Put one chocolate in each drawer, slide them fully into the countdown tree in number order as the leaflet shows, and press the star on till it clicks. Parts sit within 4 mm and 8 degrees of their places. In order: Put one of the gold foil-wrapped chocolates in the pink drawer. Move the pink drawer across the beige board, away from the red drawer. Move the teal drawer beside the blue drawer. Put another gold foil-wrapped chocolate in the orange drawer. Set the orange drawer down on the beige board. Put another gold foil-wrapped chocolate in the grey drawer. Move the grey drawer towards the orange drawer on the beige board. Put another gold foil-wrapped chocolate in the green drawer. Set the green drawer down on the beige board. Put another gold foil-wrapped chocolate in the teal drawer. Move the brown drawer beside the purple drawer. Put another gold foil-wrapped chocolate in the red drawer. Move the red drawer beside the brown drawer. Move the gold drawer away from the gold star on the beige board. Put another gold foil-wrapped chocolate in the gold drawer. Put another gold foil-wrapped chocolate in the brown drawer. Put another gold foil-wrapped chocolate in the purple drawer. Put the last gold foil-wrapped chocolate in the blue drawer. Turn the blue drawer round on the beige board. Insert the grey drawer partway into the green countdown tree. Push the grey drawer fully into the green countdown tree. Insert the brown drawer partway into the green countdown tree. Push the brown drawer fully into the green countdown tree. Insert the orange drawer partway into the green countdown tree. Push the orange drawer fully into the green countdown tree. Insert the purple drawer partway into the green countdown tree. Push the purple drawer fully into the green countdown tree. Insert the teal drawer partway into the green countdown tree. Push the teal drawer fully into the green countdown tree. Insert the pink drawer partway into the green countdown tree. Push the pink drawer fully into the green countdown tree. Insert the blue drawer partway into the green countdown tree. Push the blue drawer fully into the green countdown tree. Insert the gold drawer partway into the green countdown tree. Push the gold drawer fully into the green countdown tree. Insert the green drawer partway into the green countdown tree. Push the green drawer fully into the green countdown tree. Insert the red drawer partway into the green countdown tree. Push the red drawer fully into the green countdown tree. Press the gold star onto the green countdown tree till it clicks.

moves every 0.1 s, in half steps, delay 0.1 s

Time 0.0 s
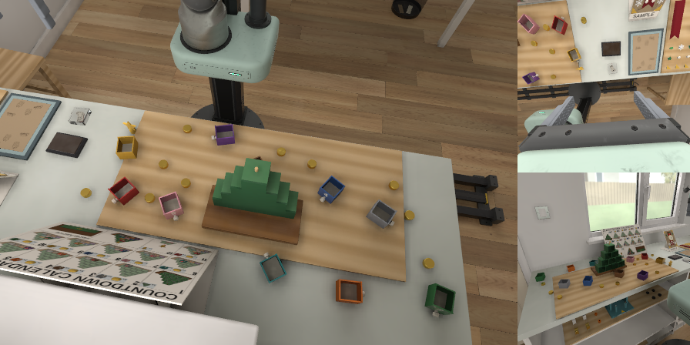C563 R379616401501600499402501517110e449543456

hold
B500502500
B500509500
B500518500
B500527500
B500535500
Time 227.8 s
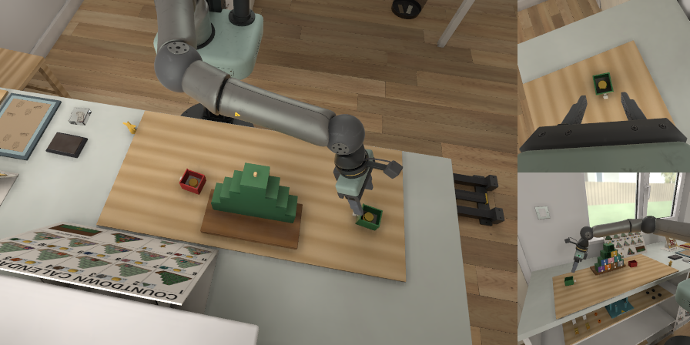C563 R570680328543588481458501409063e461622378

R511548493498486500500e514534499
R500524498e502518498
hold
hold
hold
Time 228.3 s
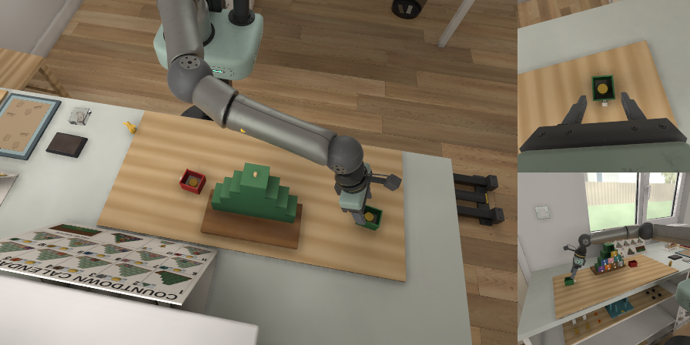C563 R573688326545588484466501406063e466630378

R500516500
R500532500
R500540500
R500536500
R502530500
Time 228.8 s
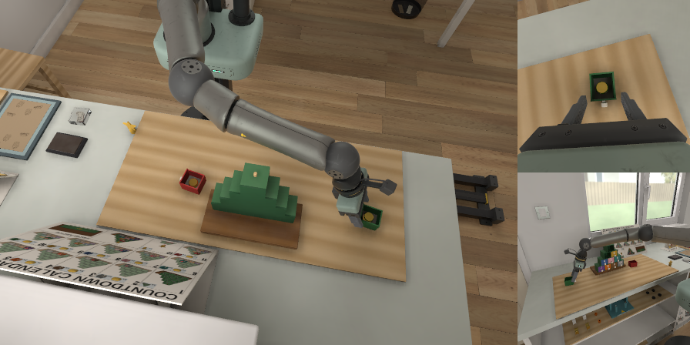C563 R573695326545588484466501406063e466633378

R500522500
R500510500
hold
R500500500
hold
R500500500500500500481
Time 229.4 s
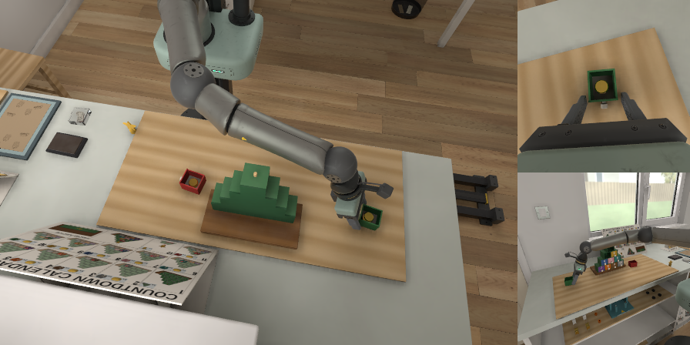C563 R573698326545588484466501406063e467635378

hold
hold
hold
R498496502
R487480509500506498500
R472462517500516498500e454470494
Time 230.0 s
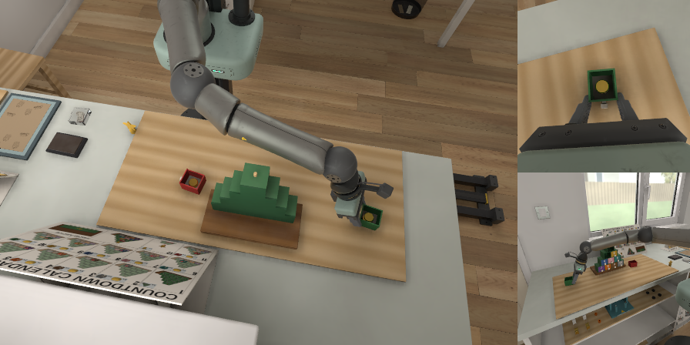C563 R572698327545588484465501406046e464633378

R449454531498526498500e426448495
R434454542496536496500e414428500
R423456547496542496500e419426506
R421462551498546496500e428428513
R419466550497550494500e438426520
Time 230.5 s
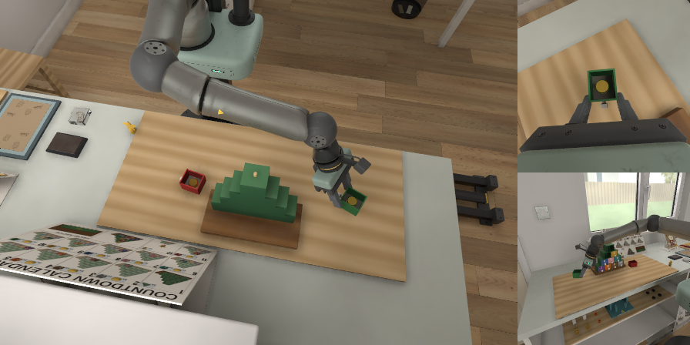C563 R558686335542586469441500419046e447619378

R415468550496552496500e448432523
R413470550496552498500e455442524
R413470550494552497500e461446524
R411470548494550497500e465450527
R410470541494546497500e465452529
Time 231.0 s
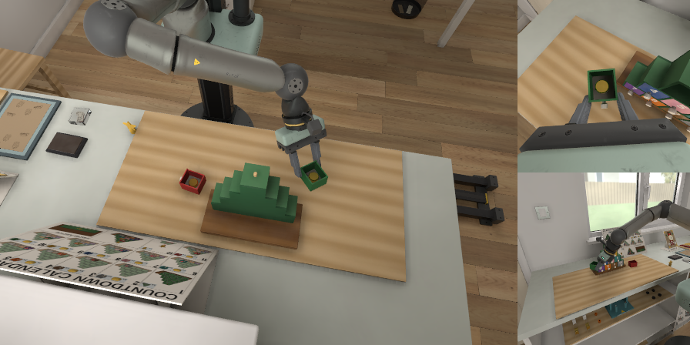C563 R534677349526582449410501456046e433601384

R413472528496540500500e463460527
R421476510496532500500e463470525
R443488490498522502500e474484516
R468496477500514502500
R488500481
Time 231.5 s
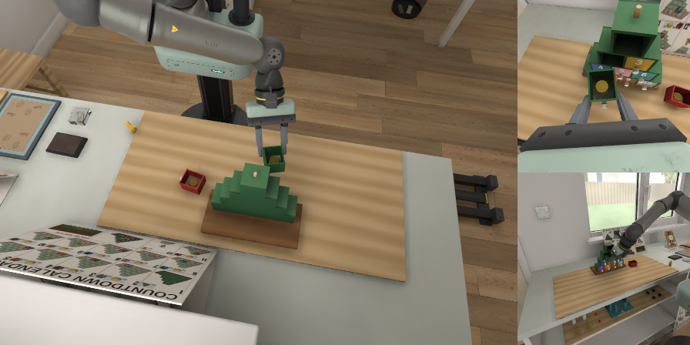C563 R512671354508579439401501489046e423592391

R497500494
hold
hold
R498500496
R499502490
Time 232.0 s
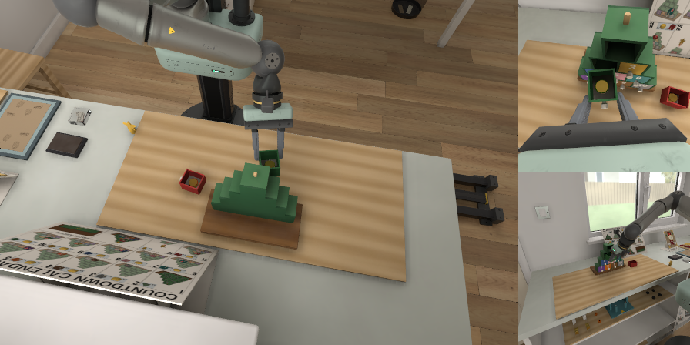C563 R511671352506579439400501491046e422592391

R499504488
R499504490
R497504494
R494504495
R492504495502502500500
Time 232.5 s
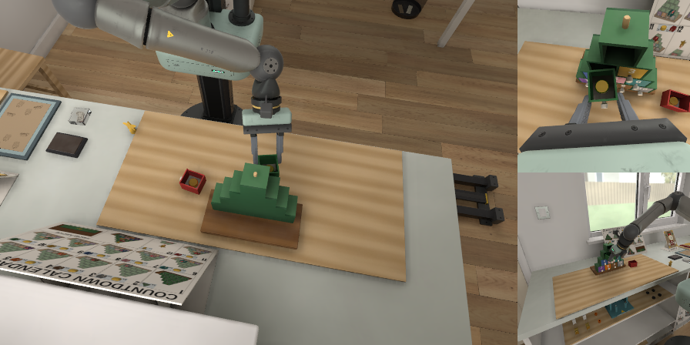C563 R510672349506579439400500491046e422593390

R495502493502506500500
R499498492502512500500
R501496486506518501500
R504494482510520501500
R504494480512520499500
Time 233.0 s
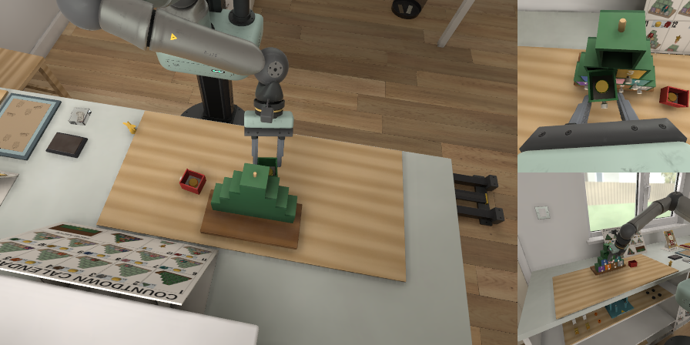C563 R510672347500582442400500501047e424593390

R504494480512518499500e515514489
R502496480512516499500
R500496480510510499500
R498498480506506499500
R498500484504502498500
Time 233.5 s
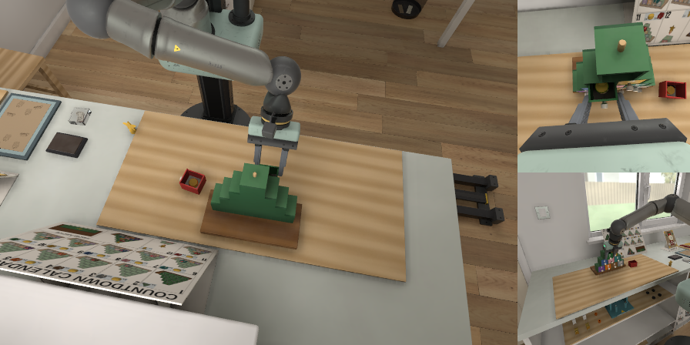C563 R510671341493587452401500515046e428595387

R497500488
R499498492
hold
hold
hold
R500500500500500500508
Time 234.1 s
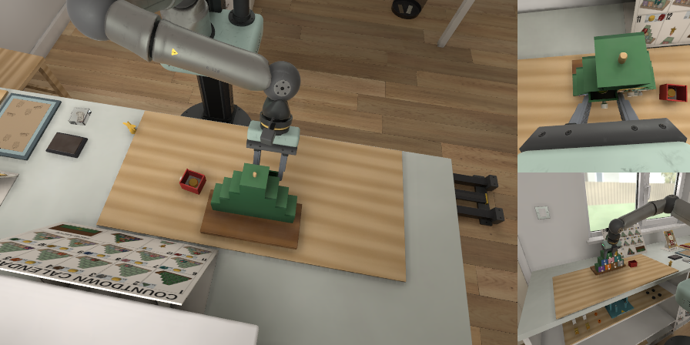C563 R510670339493588453401501516046e428596387

hold
hold
hold
R501504506
R502508516498500500500
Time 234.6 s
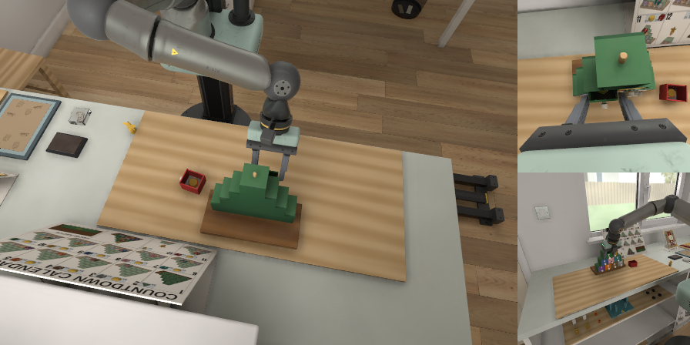C563 R510671339493588453401501516054e428596387

R504510522
R504510520
R503508514
R501504506
hold
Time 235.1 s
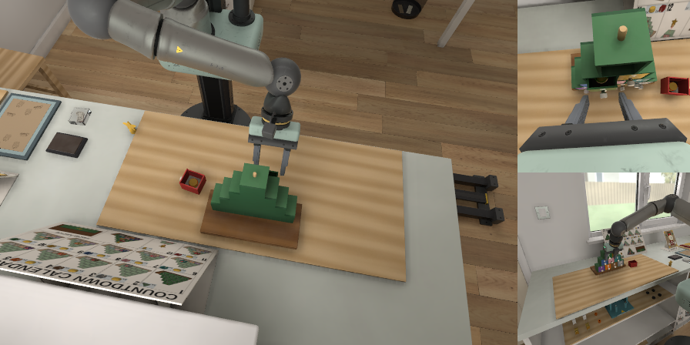C563 R511673344493588452401501516054e429596387

hold
R500500500500500500460
R500500500500500500460
R500500500500500500476
hold
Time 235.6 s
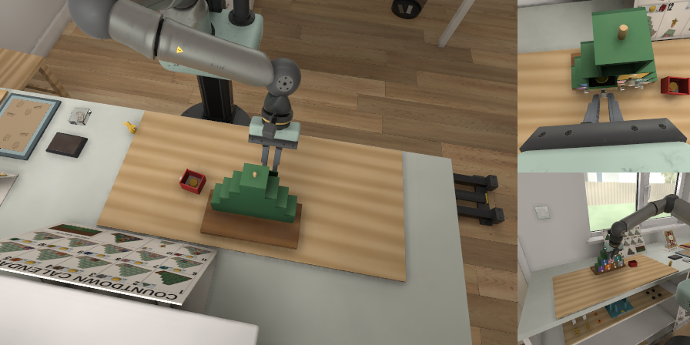C563 R511673344493588452401501516012e429596387

R498500498e496508496
R497500492
R497502488
R497500486
R497500486
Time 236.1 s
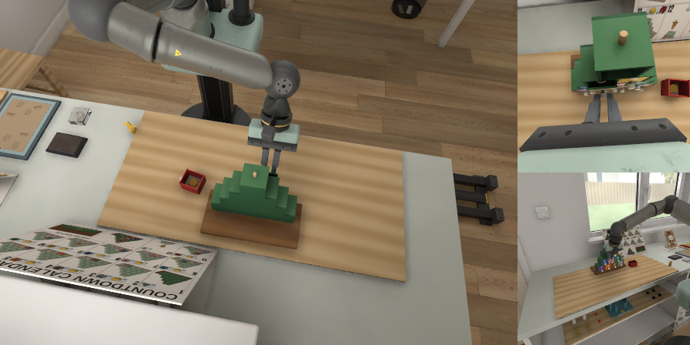C563 R510673342493588452401501516012e428597386

R497500488
R499500492
R499500494
R500500496
R500500496
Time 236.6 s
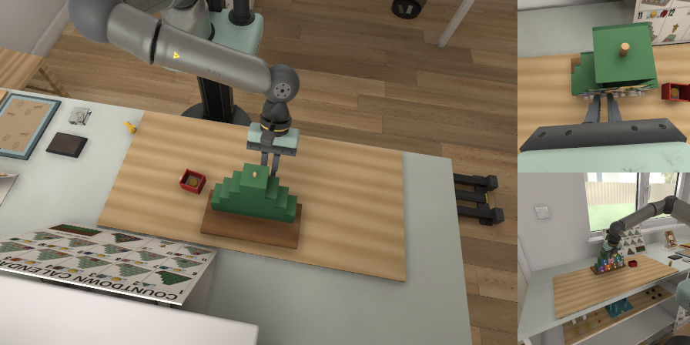C563 R510673339493588452401501516012e428597386

hold
hold
R500500500
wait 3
R500500500500500500510
hold
hold
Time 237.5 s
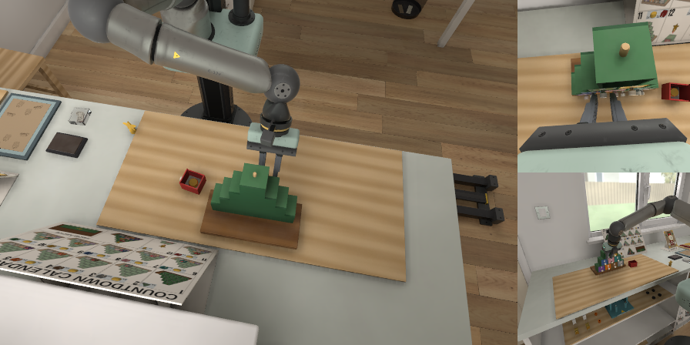C563 R510673339493588452401501516022e429597386

hold
R500498502
R503494508
R504488517
R504482522
R502480520
hold
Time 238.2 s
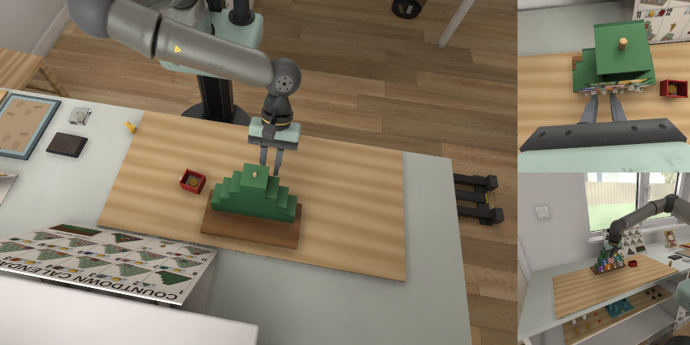C563 R511670343493588452401501516022e429594388

R500496502
R500500500
hold
R497500508500496500540
R487494527500486500540e471494509
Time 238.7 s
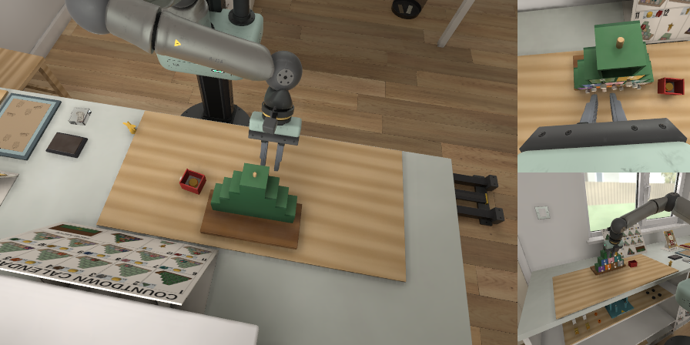C563 R511669344494588452401501514026e428593388

R466494539500472500537e438492522
R435504532500456500500e394500538
R412514520500442500500e362514553
R405520507500434500500e355530562
R410522499500432500500e365544567
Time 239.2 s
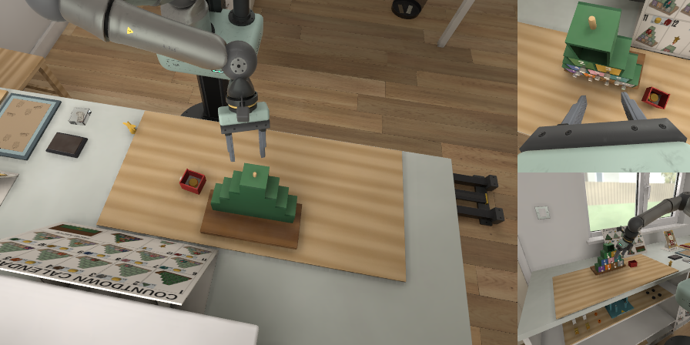C563 R493671352515587454405500470063e399595400

R412524493502432500500e381554569
R412526491500432500500e397562568
R412528491500434500500e411570564
R412532493500436500500e428578555
R414540494500440500500e443582547
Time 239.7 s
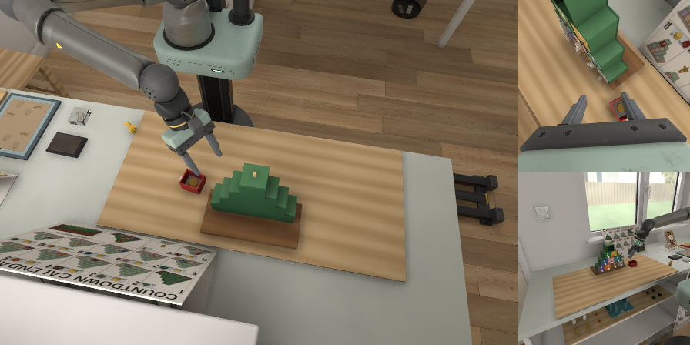C563 R471677351538588470437501423063e375609415

R422546494500450500500e460576534
R448544497500466502500e480556516
R472534499500480502500
R490518499
R496504500500498500500
